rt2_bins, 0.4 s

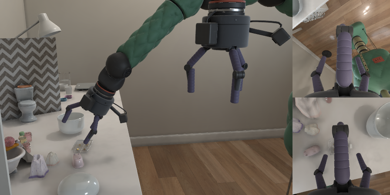R 789 -240 57, 51 -15 -85, 30 -89 34, 102. L 485 100 243, 0 0 -100, 0 -100 0, 102. Camera 700 587 369, -14 -96 -25, -99 14 0

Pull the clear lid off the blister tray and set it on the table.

0 130 128 126 128 128 128 0 128 128 128 128 128 128 0
